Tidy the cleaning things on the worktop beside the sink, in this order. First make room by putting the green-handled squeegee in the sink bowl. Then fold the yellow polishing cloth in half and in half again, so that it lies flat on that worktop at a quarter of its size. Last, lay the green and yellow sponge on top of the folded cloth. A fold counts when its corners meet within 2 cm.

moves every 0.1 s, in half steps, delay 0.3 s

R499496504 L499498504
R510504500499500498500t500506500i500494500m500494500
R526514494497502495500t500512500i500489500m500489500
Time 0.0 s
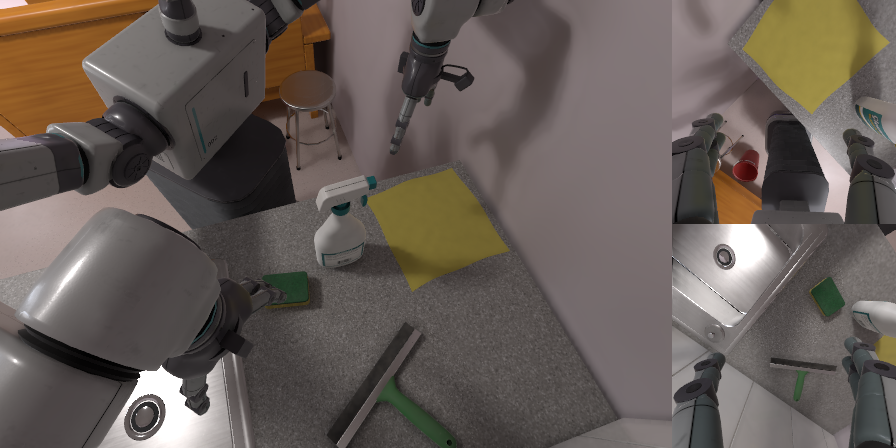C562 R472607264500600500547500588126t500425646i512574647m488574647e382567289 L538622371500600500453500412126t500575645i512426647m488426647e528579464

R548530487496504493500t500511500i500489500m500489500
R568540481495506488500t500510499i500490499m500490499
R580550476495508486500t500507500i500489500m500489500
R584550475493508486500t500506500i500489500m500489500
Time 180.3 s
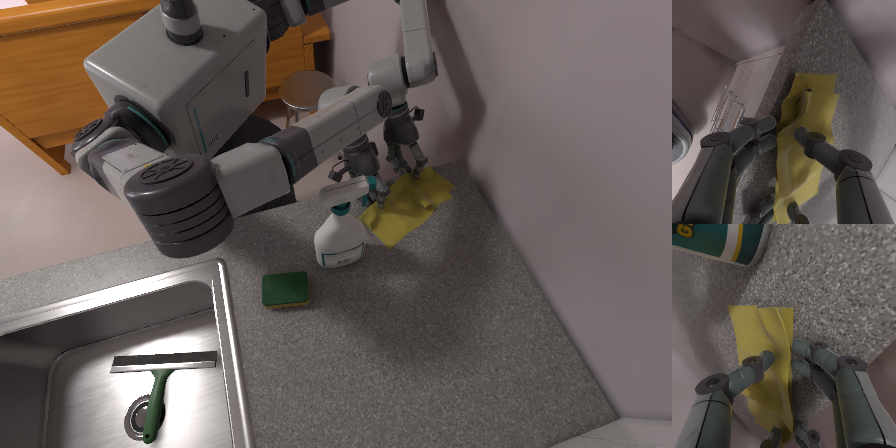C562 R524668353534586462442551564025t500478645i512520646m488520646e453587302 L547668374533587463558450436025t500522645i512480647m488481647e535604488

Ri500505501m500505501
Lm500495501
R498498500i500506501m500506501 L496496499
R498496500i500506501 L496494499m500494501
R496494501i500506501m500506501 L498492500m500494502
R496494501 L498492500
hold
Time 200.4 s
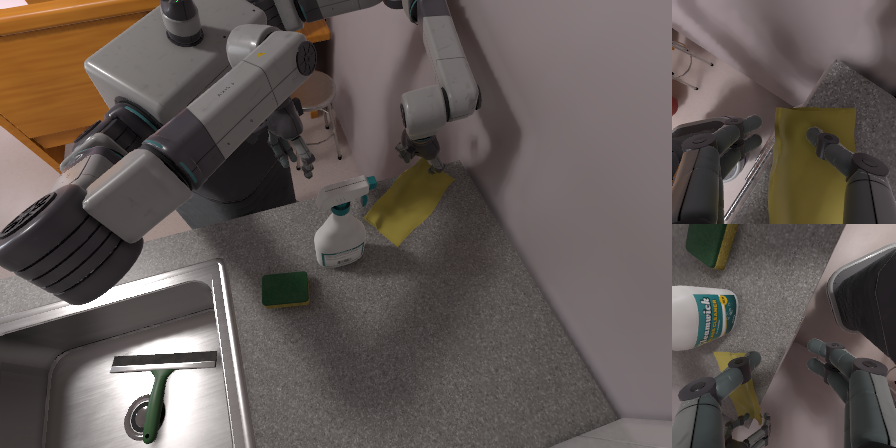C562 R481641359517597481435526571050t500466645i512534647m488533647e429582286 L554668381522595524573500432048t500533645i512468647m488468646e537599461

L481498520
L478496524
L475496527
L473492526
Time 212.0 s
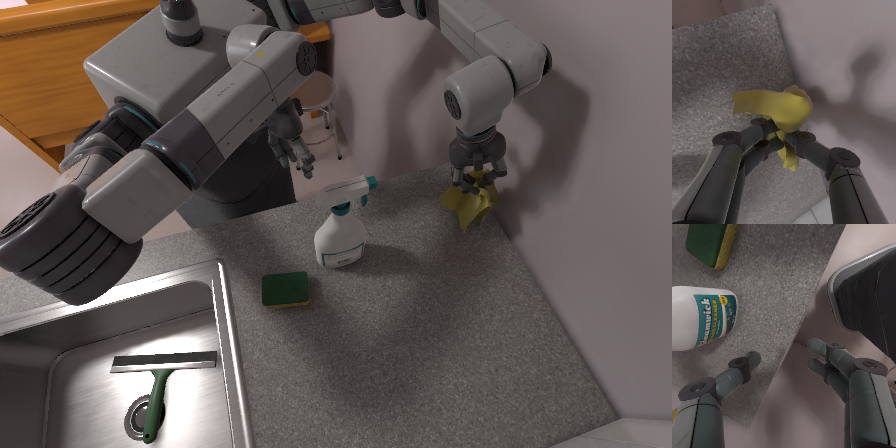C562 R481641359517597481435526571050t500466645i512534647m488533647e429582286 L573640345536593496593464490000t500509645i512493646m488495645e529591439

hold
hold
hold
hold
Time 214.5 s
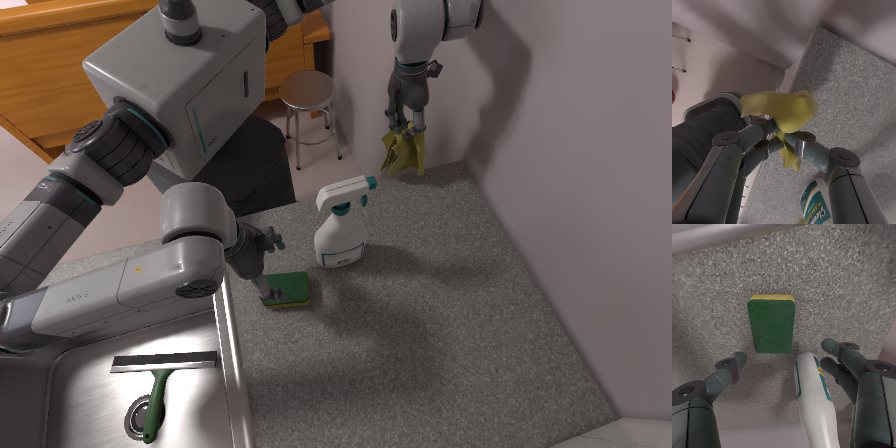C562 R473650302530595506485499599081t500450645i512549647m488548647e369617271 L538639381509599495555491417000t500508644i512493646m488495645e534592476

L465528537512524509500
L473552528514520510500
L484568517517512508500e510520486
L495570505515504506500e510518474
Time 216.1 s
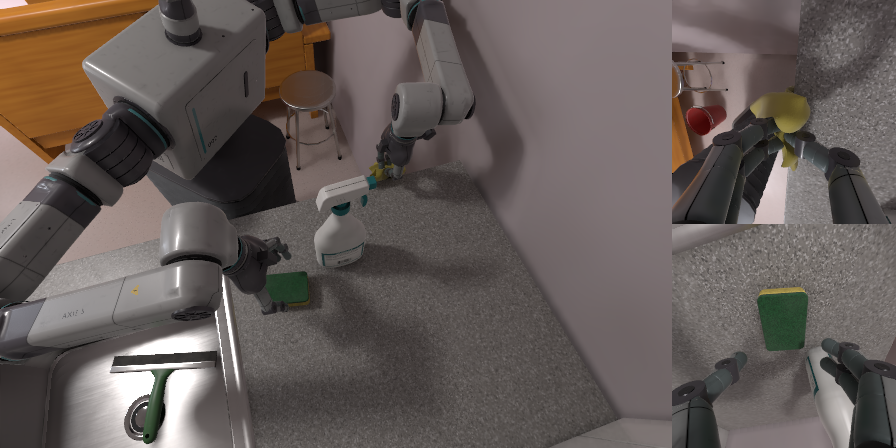C562 R475651298532595507490496599081t500450645i512549647m488548647e368618271 L533663372494598519529520406000t500508644i512493646m488495645e537602457

L516502450
L515502452500500498500
L514504452
L513504454
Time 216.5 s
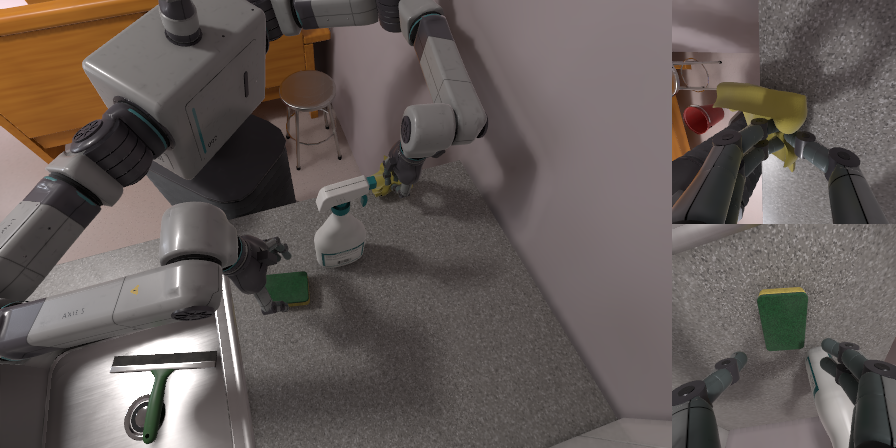C562 R475651298532595507490496599081t500450645i512549647m488548647e368618271 L537664360493598520529521406000t500508644i512493646m488495645e535604442

L513504454
L515502454
L514502458
L511502463
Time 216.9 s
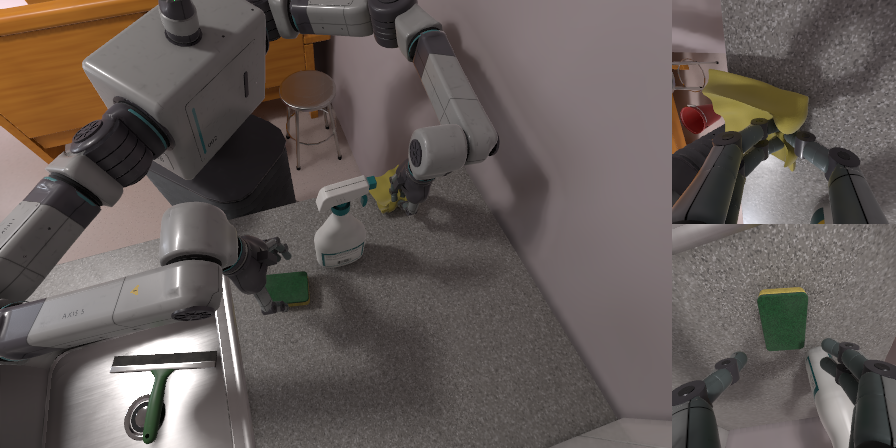C562 R475651298532595507490496599081t500450645i512549647m488548647e368618271 L539665350493598521529522407000t500508644i512493646m488495645e532605434

L505502479
L501498494
hold
hold
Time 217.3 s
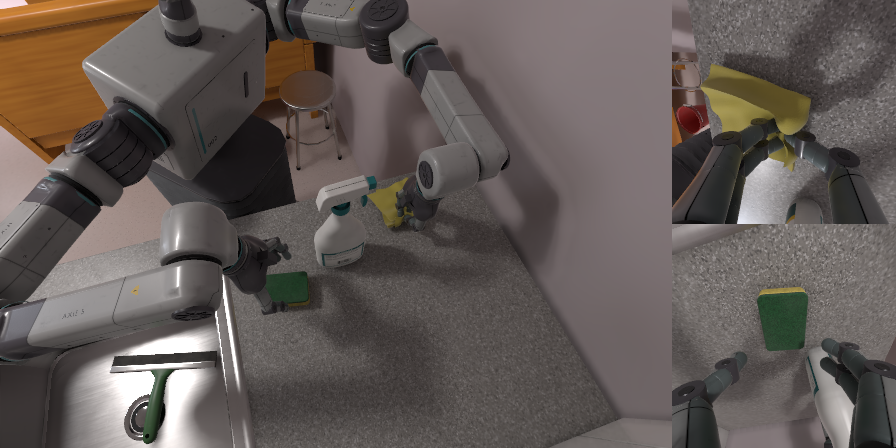C562 R475651298532595507490496599081t500450645i512549647m488548647e368618271 L542666341494598521529522407000t500508644i512493646m488495645e526608422

hold
hold
L500500500496500499500t500492496i500506497m500505498
L500504498494500499500t500505499i500494499m500493500
L501504496494500499500t500518501i500481501m500480501
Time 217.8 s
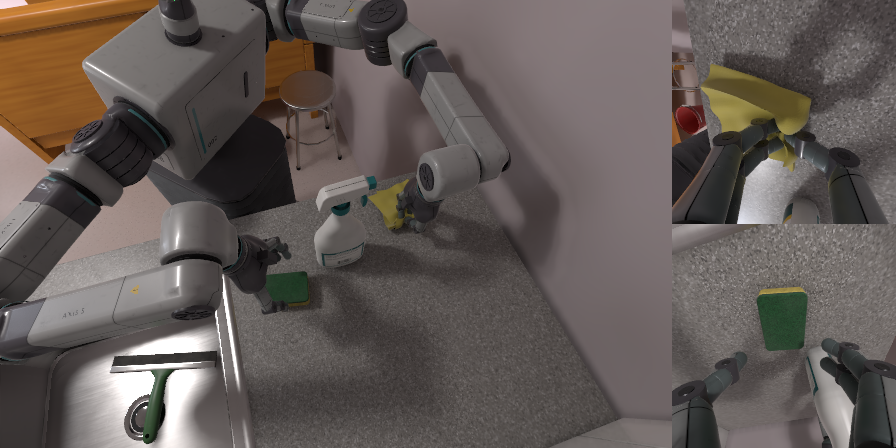C562 R475651298532595507490496599081t500450645i512549647m488548647e368618271 L542666341494598520529521407000t500508644i512493646m488495645e526608422

L499502496494500499500t500523501i500477501m500478501
L499500494494500499500t500519501i500480501m500480501
L498498491494500499500i500490500m500489500
L497496485494500499500t500503500m500495500
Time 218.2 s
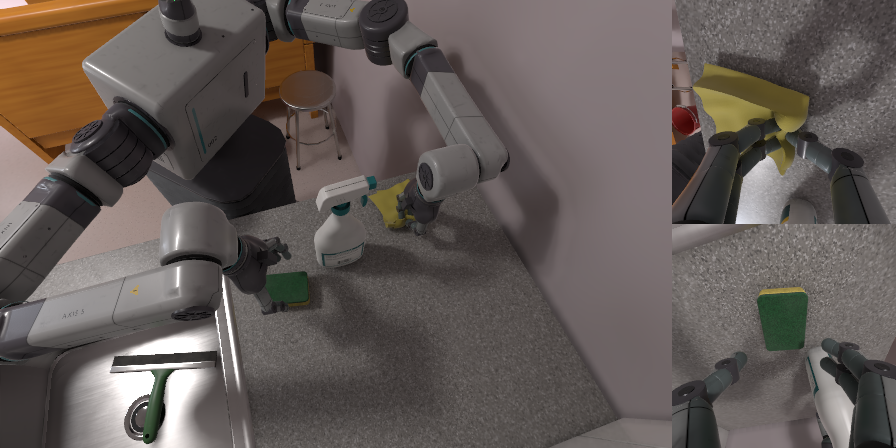C562 R475651298532595507490496599081t500450645i512549647m488548647e368618271 L543667340495598518529518406008t500513644i512488645m488489646e527608423

L499496479494500499500
L500496473492500498500
L504496468
L504492468497500497500
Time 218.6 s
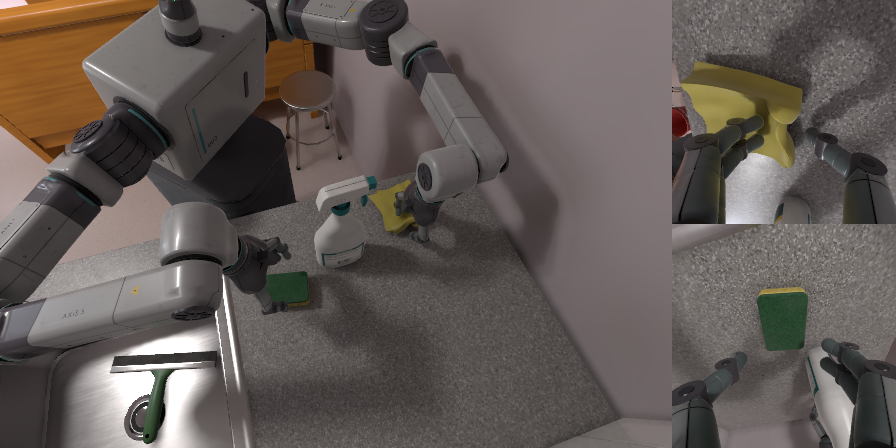C562 R475651298532595507490496599081t500450645i512549647m488548647e368618271 L543667337495599514529514405045t500532645i512470647m488470646e527608422

L503488470
L506480477
L504470482
L501456496
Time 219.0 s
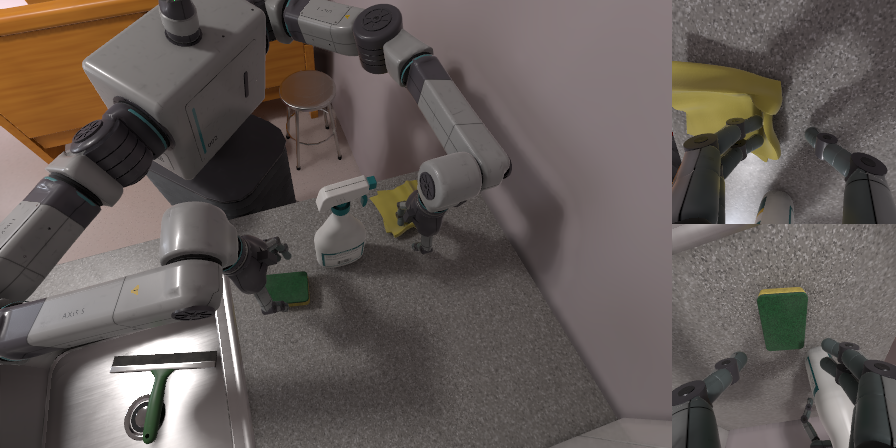C562 R475651298532595507490496599081t500450645i512549647m488548647e368618271 L543667330497599510529511405045t500532645i512470647m488470646e522609415

L496444507498498500500
L497438520498488500500
L497442530498478500500
L498460536499468498500
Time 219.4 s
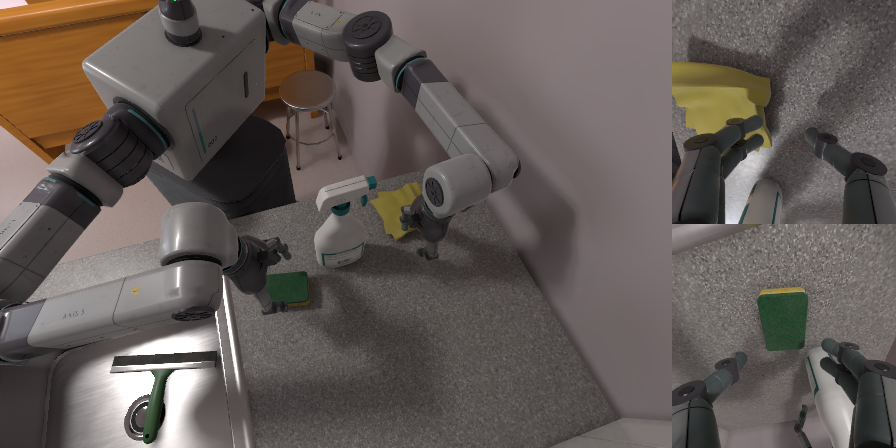C562 R475651298532595507490496599081t500450645i512549647m488548647e368618271 L544660326497599510529511405045t500532645i512470647m488470646e518607411

L498484536499462498500
L496498536500462498500
L496500536500462500500
L496500536498460500500e520490536
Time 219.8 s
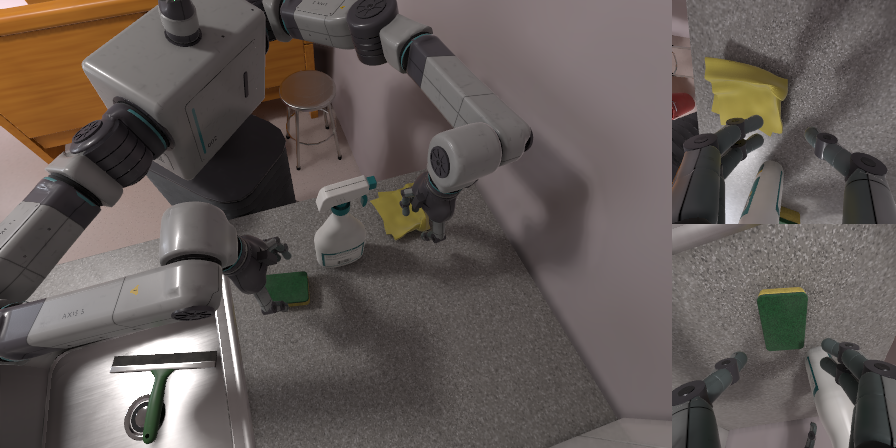C562 R475651298532595507490496599081t500450645i512549647m488548647e368618271 L544651332497600508546509411045t500532645i512470647m488470646e523602419

L498500536499460498500e518492535
L498498536499460498500e516492535
L498498536499460498500e516498535
L498500534499462498500
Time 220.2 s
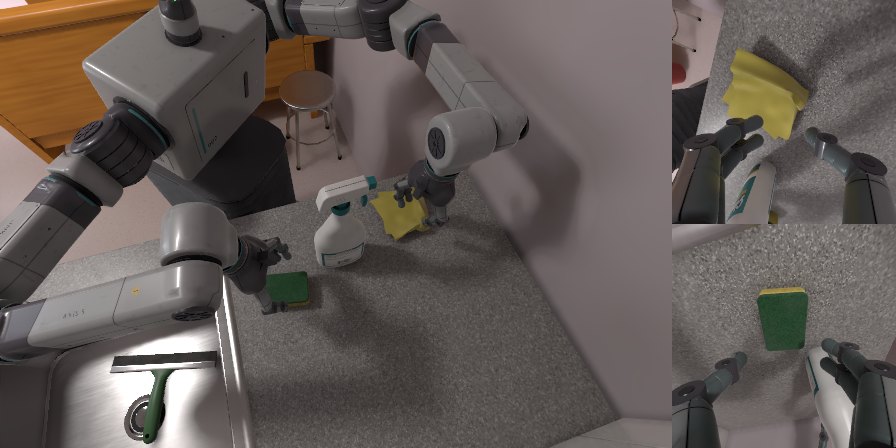C562 R475651298532595507490496599081t500450645i512549647m488548647e368618271 L543651337496600507566508425045t500532645i512470647m488470646e527600426

L496500534500462500500
L496500536500462500500
L498500536499460498500
L498498536499460498500
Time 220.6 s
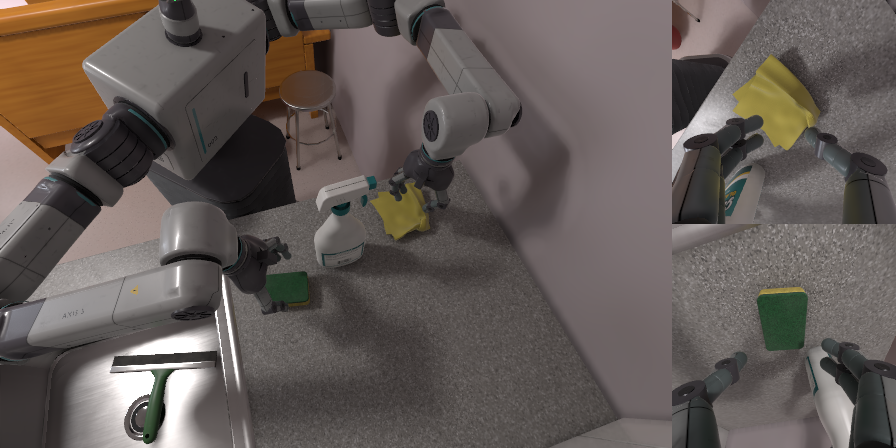C562 R475651298532595507490496599081t500450645i512549647m488548647e368618271 L543652345496600504586505449045t500532645i512470647m488470646e531599437

L496498536499460498500
L496498536499460498500
L498500534499462498500
L498500534498462500500
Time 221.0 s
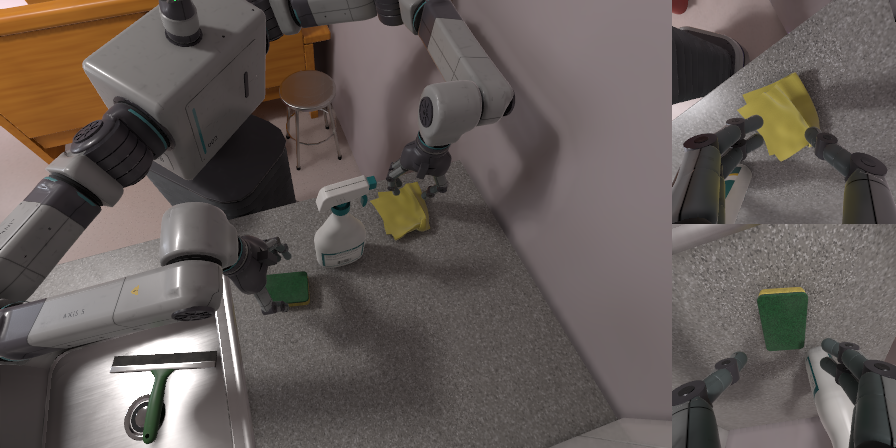C562 R475651298532595507490496599081t500450645i512549647m488548647e368618271 L543652352497600502597504475045t500532645i512470647m488470646e534597445

L496500534498462500500
L496498534500462498500
L496498532500464498500
L497500528500470498500e499490520
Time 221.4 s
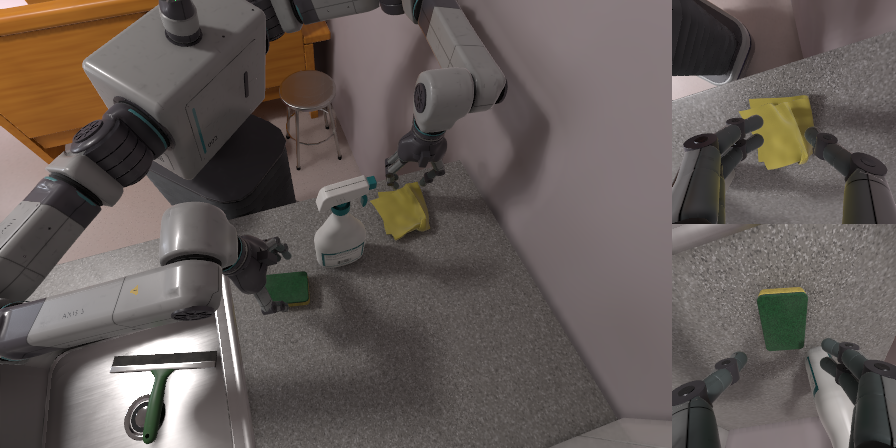C562 R475651298532595507490496599081t500450645i512549647m488548647e368618271 L542653357498600501600502500045t500532645i512470647m488470646e535597451

L499500520498480500500
L497496512498490500500
L499498506500496500500
hold
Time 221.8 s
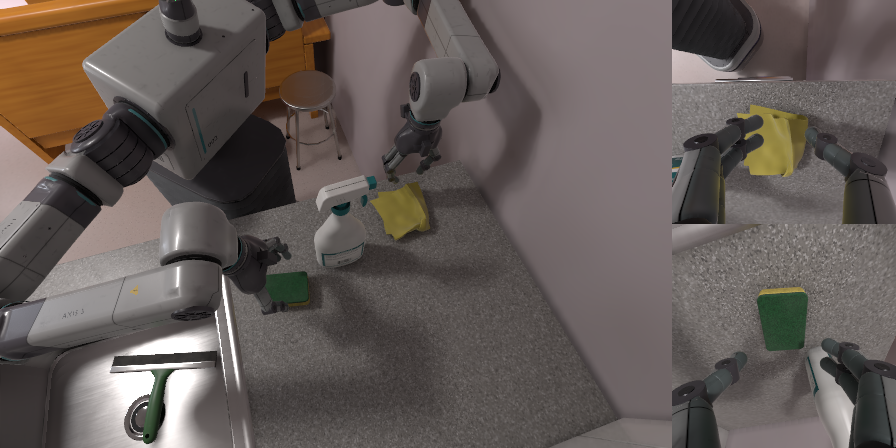C562 R475651298532595507490496599081t500450645i512549647m488548647e368618271 L542653364499600500596501526045t500532645i512470647m488470646e535594459

hold
L496500509494500499500t500503500i500497500m500497500
L492506515487498495500t500509500i500491500m500491500
L487510521478496491500t500514500i500486500m500486500
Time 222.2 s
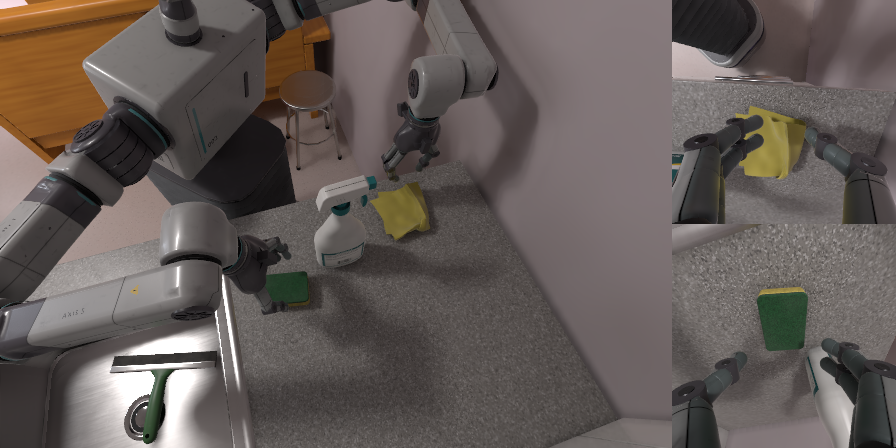C562 R475651298532595507490496599081t500450645i512549647m488548647e368618271 L542653364499600499596501529045t500532645i512470647m488470646e535594459

L482514524472494489500t500517500i500483500m500482500
L481516526468494488500i500487500
L481518526466494488500m500492500
L479518526466492488500
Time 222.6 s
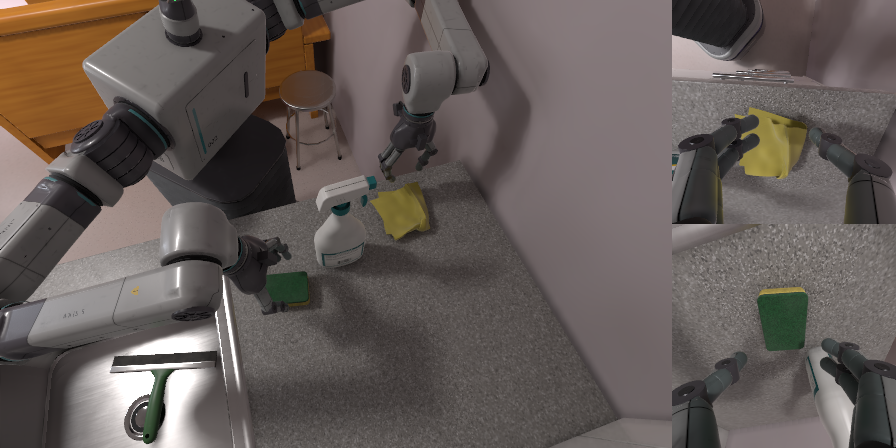C562 R475651298532595507490496599081t500450645i512549647m488548647e368618271 L540655367504599489595500531064t500542645i512460647m488460647e536596470

L479518528466492488500
L479518528468494486500
L481520528468494486500
L481520526468494488500
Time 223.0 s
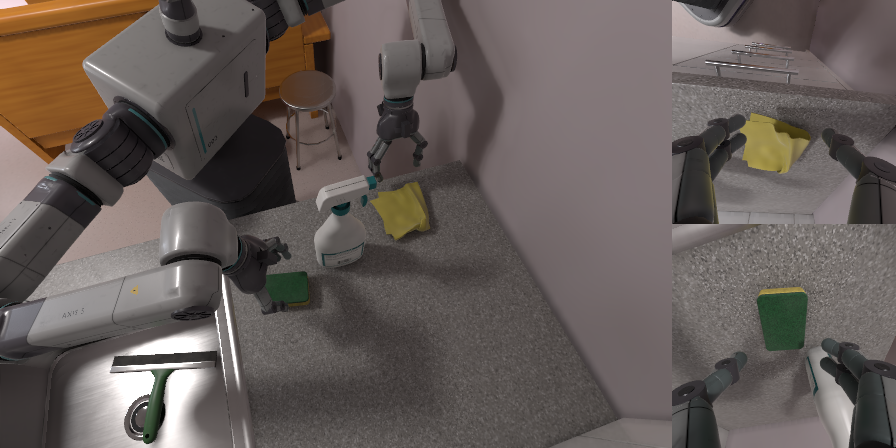C562 R475651298532595507490496599081t500450645i512549647m488548647e368618271 L536659371514593466593499536084t500551645i512450647m488450647e535600487

L482518523470494489500
L485512519476496490500
L489506514485498494500
L494504509492498498500
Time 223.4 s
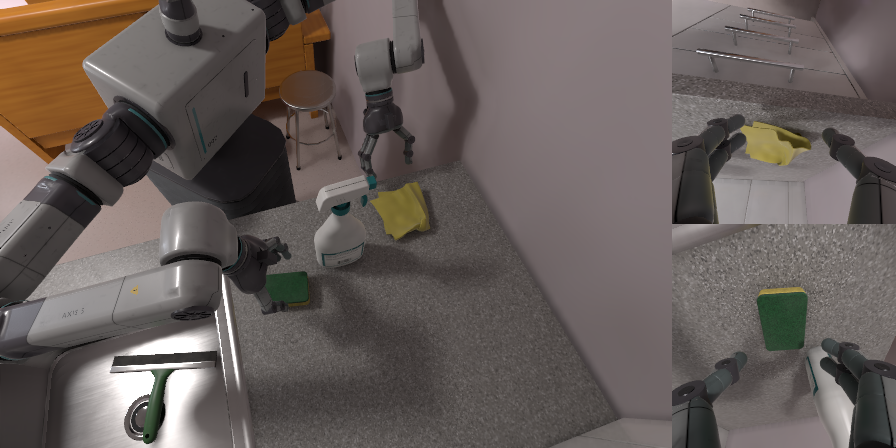C562 R475651298532595507490496599081t500450645i512549647m488548647e368618271 L533664376524581447591500541084t500551645i512450647m488450647e531605501

hold
hold
hold
L505492497506502501500t500493500i500505500m500505500
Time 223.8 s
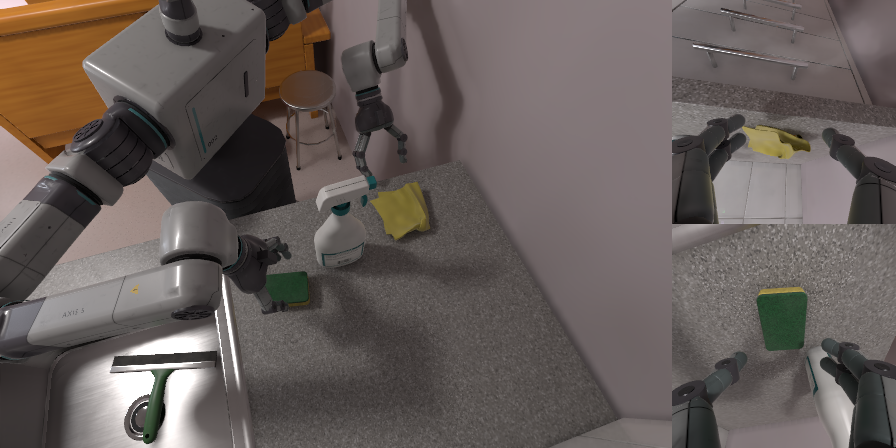C562 R475651298532595507490496599081t500450645i512549647m488548647e368618271 L531665378528575440591500542084t500551645i512450647m488450647e530607505

L510486492515502506500t500487500i500511500m500511500e511478472
L518480486522502509500i500512500m500512500e514470448
L523478481530504511500i500512500m500512500
L525478479534504514500t500495500i500511500m500511500
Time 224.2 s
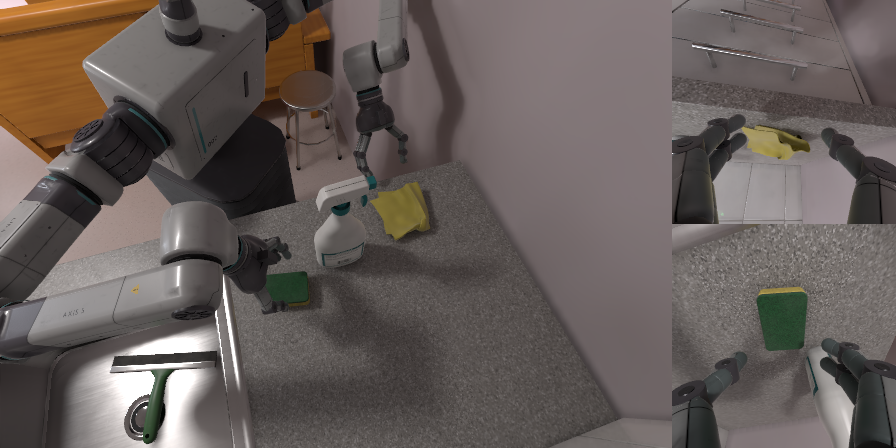C562 R475651299532595507490496599081t500450645i512549647m488548647e368618271 L532664377526578443591500542075t500546645i512454647m488454647e530606502

L525476479534504514500t500496500i500505500m500505500
L524474479534504514500t500496500i500505500m500505500
L525474479536506515500t500495500
L525474479536504515500t500497500i500503500m500503500
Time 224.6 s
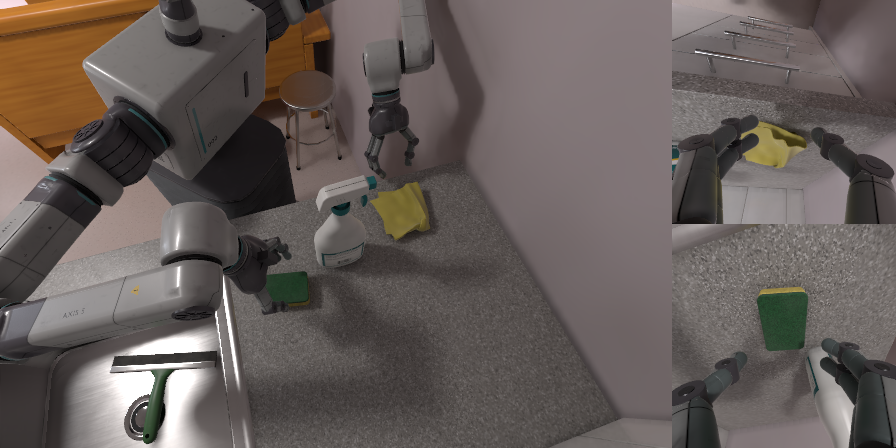C562 R475651298532595507490496599081t500450645i512549647m488548647e368618271 L537661373517591461592499539053t500537645i512467647m488466647e534600489

L526478477534504514500i500501500m500501500
L528486470532504512500t500499500
L530498460532504512500
L523520456521502507500
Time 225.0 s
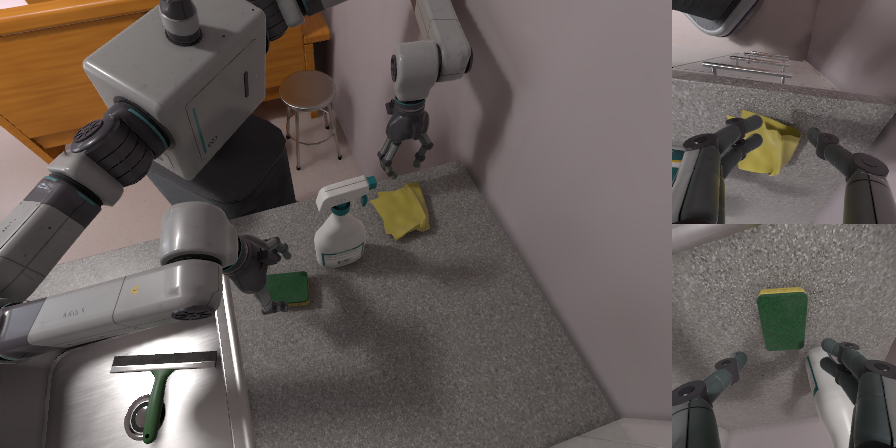C562 R475651298532595507490496599081t500450645i512549647m488548647e368618271 L543656369506599485593500536047t500533645i512469647m488469647e536596472

L516538461
L508544477
L503532495
L501516504
